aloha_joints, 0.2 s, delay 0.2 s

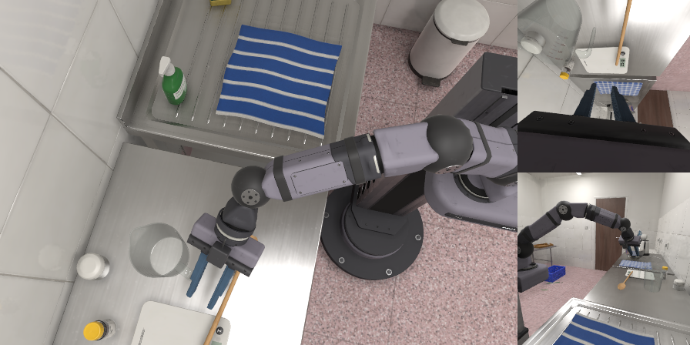R joints 67 44 63 46 49 -76, 454 -549 1078, 69 -22 -69, 27 96 -4, 36. Torso joints 818. Camera 443 -439 1920, -30 -7 -95, -22 98 0
[1.171, 0.763, 1.106, 0.804, 0.857, -1.324, 0.28, 0.818]

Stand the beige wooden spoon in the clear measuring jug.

[1.015, 0.853, 1.072, 0.334, 0.837, -0.995, 0.28, 0.818]
